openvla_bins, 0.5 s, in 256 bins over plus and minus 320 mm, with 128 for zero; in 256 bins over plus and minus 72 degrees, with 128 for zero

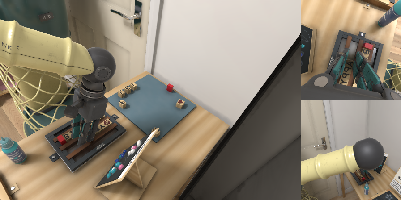R -203 105 553, -33 82 48, -73 -54 42, 23. Camera 536, 10 -69 -71

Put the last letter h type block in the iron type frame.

128 128 128 128 128 128 86
